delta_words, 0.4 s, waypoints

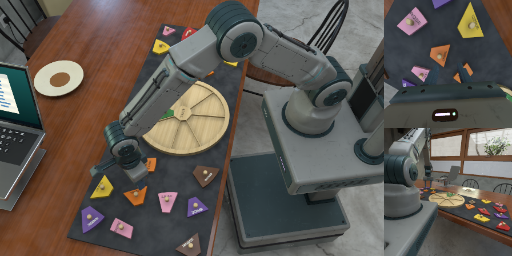R -174 860 411, 0 100 0, -63 0 78, 46. Base. Camera 1661, -1 82 57, 100 1 0

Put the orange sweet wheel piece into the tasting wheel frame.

R left 1 down 17 near 32 cw 5 B500500500
